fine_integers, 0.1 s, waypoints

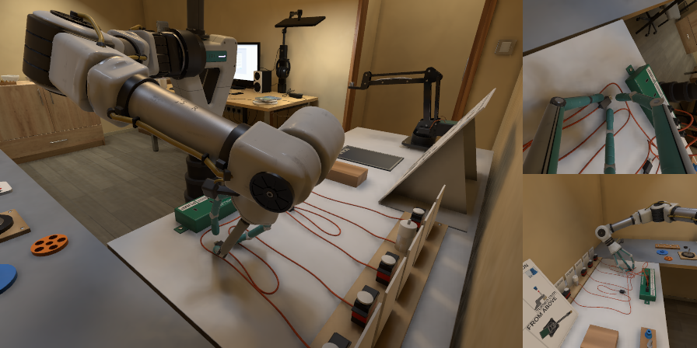R 481 -342 21, -60 4 -80, -34 89 30, 27, tips 0 -20 199, 17 10 200, -17 10 199. Camera 822 -641 358, -58 71 -40, 77 64 1
48051,-34197,2068,5666,-24457,-2398,2668,0,-2007,19919,1692,976,19959,-1707,968,19919

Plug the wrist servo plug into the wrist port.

48643,-33967,1668,5802,-24413,-2366,2656,0,-2005,19915,1648,902,19888,-1686,971,19911
